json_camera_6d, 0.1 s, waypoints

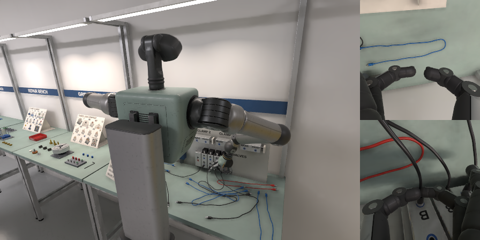R 279 349 1298, -10 80 59, -91 -31 27, 0, tips 0 -7 128, 23 77 145, 0 5 131, -23 78 145. L -314 155 1497, 10 93 35, -66 -20 72, 11, tips 0 15 129, 23 -101 130, 0 -14 131, -23 -101 130. Base. Camera 793, -5 -95 -31
{"right": {"position": [0.279, 0.349, 1.298], "rotation": [-0.398, 0.510, -0.763, -0.912, -0.308, 0.270], "gripper": 0.000, "thumb": [0.000, -0.007, 0.128], "index": [0.023, 0.077, 0.145], "middle": [0.000, 0.005, 0.131], "ring": [-0.023, 0.078, 0.145]}, "left": {"position": [-0.314, 0.155, 1.497], "rotation": [-0.740, 0.306, -0.599, -0.664, -0.196, 0.721], "gripper": 0.011, "thumb": [0.000, 0.015, 0.129], "index": [0.023, -0.101, 0.130], "middle": [0.000, -0.014, 0.131], "ring": [-0.023, -0.101, 0.130]}, "base": [0.000, 0.000, 0.000]}

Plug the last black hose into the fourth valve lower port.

{"right": {"position": [0.287, 0.340, 1.312], "rotation": [-0.399, 0.525, -0.752, -0.912, -0.309, 0.268], "gripper": 0.000, "thumb": [0.000, 0.004, 0.121], "index": [0.023, 0.078, 0.145], "middle": [0.000, -0.014, 0.116], "ring": [-0.023, 0.078, 0.145]}, "left": {"position": [-0.314, 0.156, 1.500], "rotation": [-0.740, 0.304, -0.600, -0.664, -0.195, 0.722], "gripper": 0.012, "thumb": [0.000, 0.016, 0.129], "index": [0.023, -0.103, 0.129], "middle": [0.000, -0.014, 0.131], "ring": [-0.023, -0.103, 0.129]}, "base": [0.001, 0.000, 0.000]}
